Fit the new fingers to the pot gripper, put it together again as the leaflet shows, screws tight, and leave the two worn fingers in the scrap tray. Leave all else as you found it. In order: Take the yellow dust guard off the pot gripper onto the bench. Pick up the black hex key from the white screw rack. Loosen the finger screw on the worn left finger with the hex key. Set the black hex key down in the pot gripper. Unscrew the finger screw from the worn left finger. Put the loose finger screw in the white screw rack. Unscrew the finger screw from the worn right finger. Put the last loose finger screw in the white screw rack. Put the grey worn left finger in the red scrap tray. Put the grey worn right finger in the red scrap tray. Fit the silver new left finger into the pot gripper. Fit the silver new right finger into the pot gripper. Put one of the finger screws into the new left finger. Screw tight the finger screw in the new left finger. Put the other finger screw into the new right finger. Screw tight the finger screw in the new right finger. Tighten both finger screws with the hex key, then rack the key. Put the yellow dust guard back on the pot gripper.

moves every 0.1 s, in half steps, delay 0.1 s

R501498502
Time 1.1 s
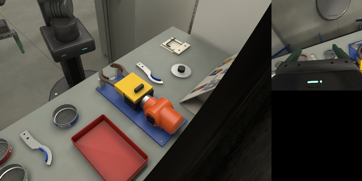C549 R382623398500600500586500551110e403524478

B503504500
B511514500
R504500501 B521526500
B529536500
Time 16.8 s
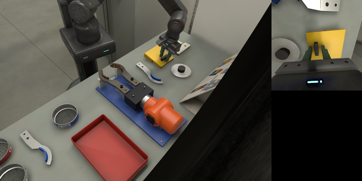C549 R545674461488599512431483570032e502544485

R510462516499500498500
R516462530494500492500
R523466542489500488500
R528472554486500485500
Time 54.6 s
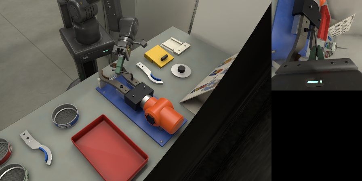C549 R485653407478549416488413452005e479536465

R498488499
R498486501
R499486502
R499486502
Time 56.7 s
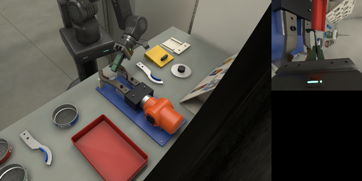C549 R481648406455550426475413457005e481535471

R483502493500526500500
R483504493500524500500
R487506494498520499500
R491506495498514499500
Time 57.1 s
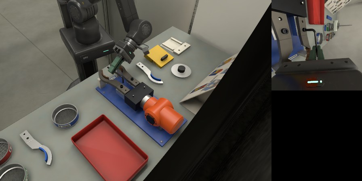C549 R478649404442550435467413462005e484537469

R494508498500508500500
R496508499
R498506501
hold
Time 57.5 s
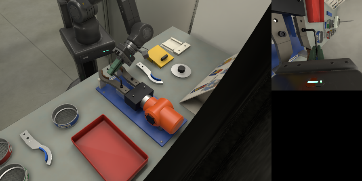C549 R477651404439550438465413464005e486539466

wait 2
R498500499
R499502498
R498504499
hold
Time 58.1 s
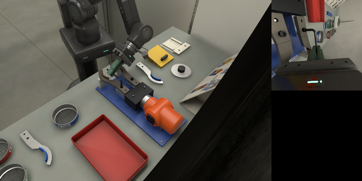C549 R477652403439550438465413464005e486540466

R498502501
R500502500
R500504500
hold
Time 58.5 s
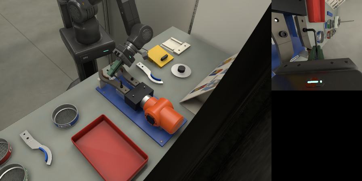C549 R477652403439550438465413464005e487540465

R498504499
R498504501
hold
hold
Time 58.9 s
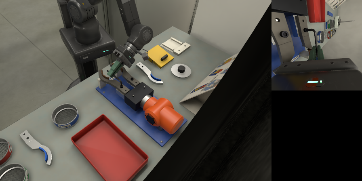C549 R477653403439550438465413464005e487541465

hold
R498500499500498500490
R497500497500494500500
R497500497500490500500
R497500495500490500500
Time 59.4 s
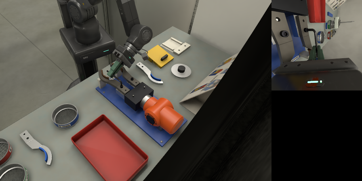C549 R477654403440549437466413464005e487541465

R497500497
hold
hold
hold
hold
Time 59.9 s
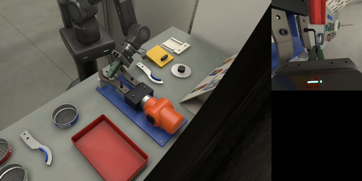C549 R476654403443549434468413463005e486540464

R499500498500496500500
R497500497500492500500
R497500495502490501500
R497500495502492501500
R497500497500494500500
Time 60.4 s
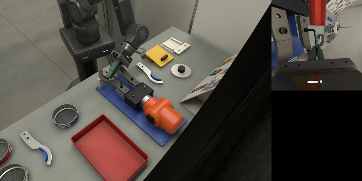C549 R476654402446549432470413461005e484540464

hold
hold
R495500494500490500500
R493500488500478500500
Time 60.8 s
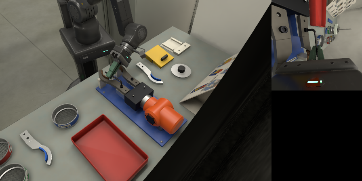C549 R476654402448549430471413460005e484539464

R494500486500474500500
R494500486502474501500
R494500486502474501500
R496500484500474500500
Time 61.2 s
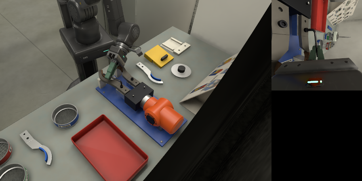C549 R475654399462550422478413455005e477537460

R496500486499476502500
R498500487499476502500
R498498485500474500500
R498498485500474500500
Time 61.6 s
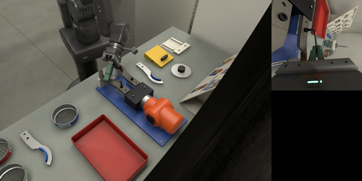C549 R474654396477549416487413452005e469536456

R500498485499474502500
R500500487499476502500
R500500494500486500500
hold
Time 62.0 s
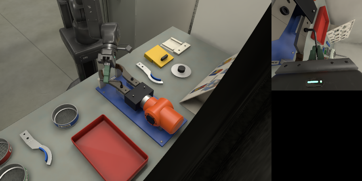C549 R474653392496550413498413451005e457535452

hold
R499496502499500502504
R500492500
R499486502500500500500
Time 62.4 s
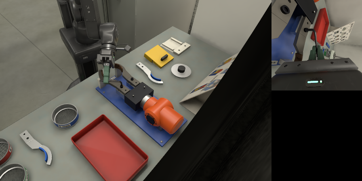C549 R474653392496550413499413450005e457535452

R499482502
R499484502
R500486500
R500488500
